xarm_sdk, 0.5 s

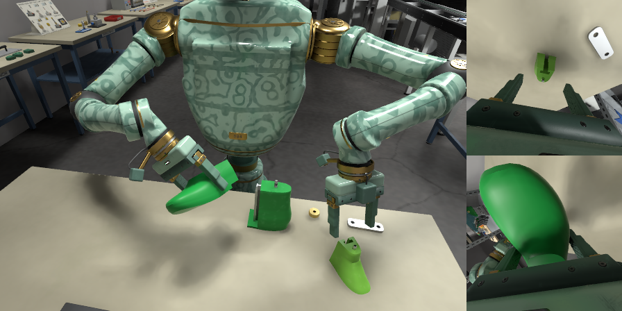R 472 -22 182, 11 69 -72, -23 -68 -69, 85. L 467 299 119, 27 14 -95, -44 90 1, 81. Base. Camera 913 101 597, -81 -12 -58, -15 99 0
right.set_servo_cartesian([472.3, -21.7, 182.2, -136.1, 4.6, -14.2])
right.set_gripper_position(659)
left.set_servo_cartesian([467.4, 298.8, 119.0, 179.6, 17.7, -153.9])
left.set_gripper_position(629)
base.move(0.0, 0.0, 0.0)

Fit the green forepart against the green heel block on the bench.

right.set_servo_cartesian([428.2, -3.4, 197.9, -153.7, 21.2, -44.0])
right.set_gripper_position(580)
left.set_servo_cartesian([467.1, 298.7, 119.1, 179.7, 17.8, -153.9])
